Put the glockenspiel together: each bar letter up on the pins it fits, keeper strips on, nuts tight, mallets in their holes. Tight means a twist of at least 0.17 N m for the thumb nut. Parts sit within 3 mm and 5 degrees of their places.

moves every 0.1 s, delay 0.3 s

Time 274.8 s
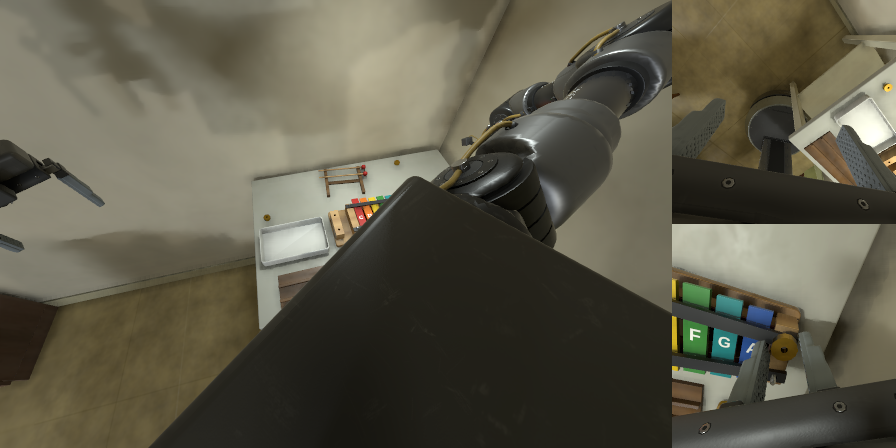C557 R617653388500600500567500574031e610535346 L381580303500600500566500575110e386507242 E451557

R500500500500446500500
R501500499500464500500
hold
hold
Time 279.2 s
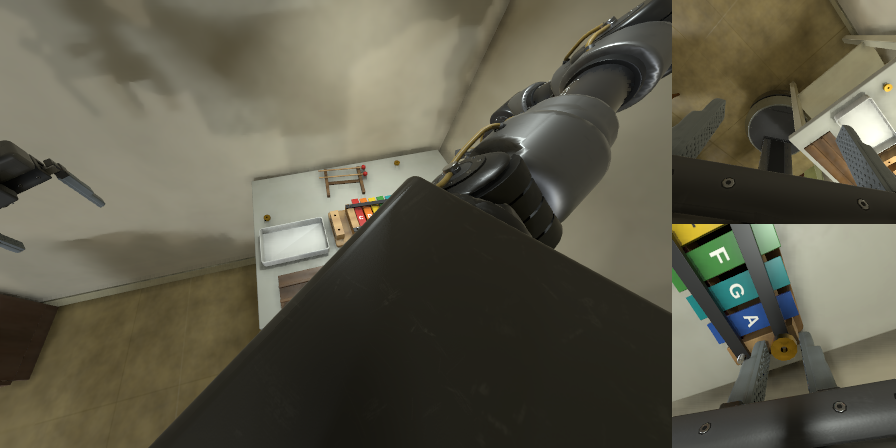C557 R617653388500600500481500598031e608534348 L381580303500600500566500575110e386507242 E451557

R500499500
hold
hold
R500501500
R500501500500500500495
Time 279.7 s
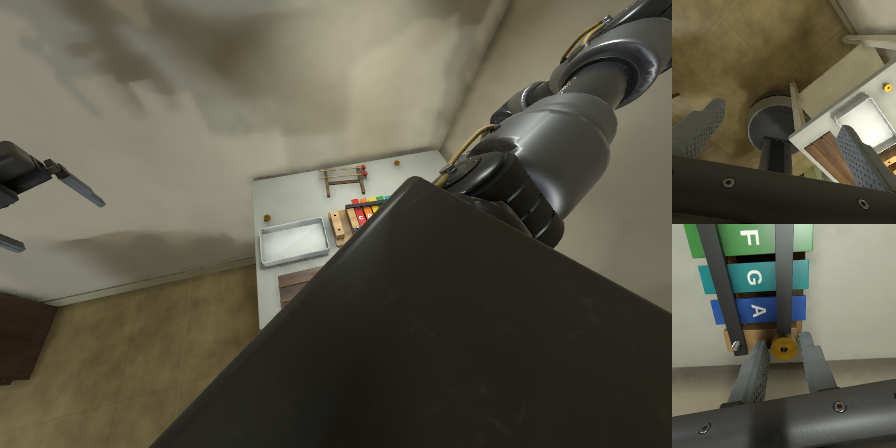C557 R617653388500600500460500592031e607533349 L381580303500600500566500575110e386507242 E451557

R500501499
R500500499500500500495
R500500500500500500495
hold
R500500500500500500495
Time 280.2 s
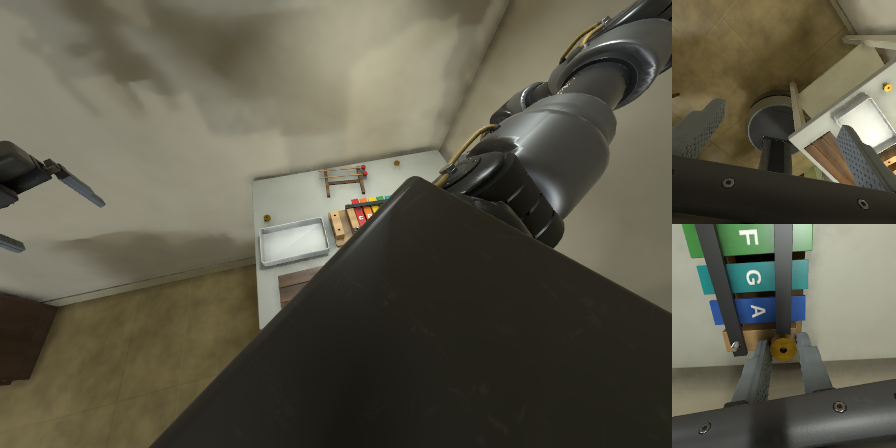C557 R617653388500600500460500592026e607533349 L381580303500600500566500575110e386507242 E451557

R500500499500500500495
hold
R500500500500513500495
R500499499500534500504
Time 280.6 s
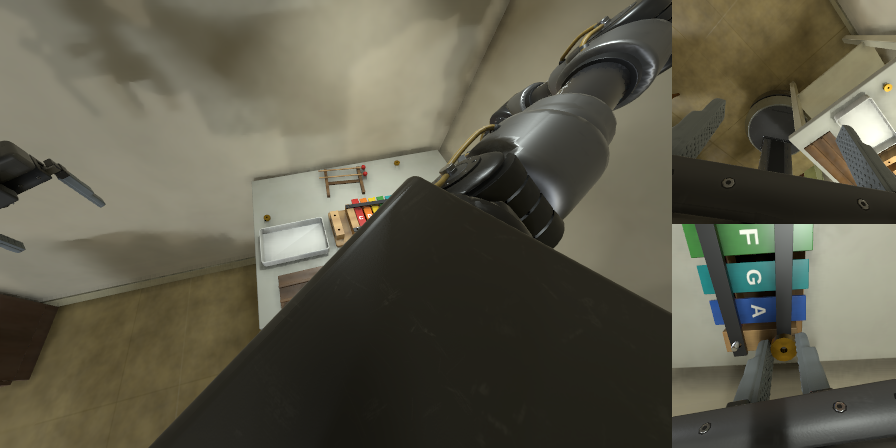C557 R617653388500600500460500592023e607534349 L381580303500600500566500575110e386507242 E451557

R500499499500551500500
R500499499500557500500e506505494
R500500499500558500500e507506493
R500500499500559500500
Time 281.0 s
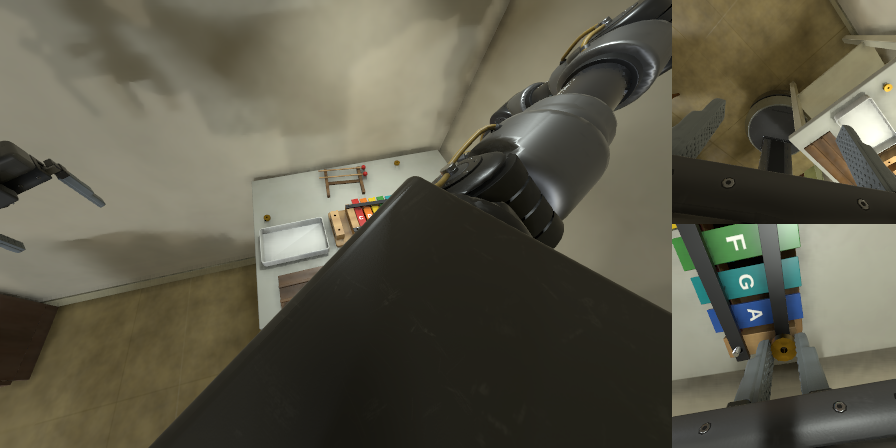C557 R617653388500600500480500598023e607534348 L381580303500600500566500575110e386507242 E451557

R500500500500558500500
R500500500500558500500
R500500500500558500500
R500499500500557500500e506506494
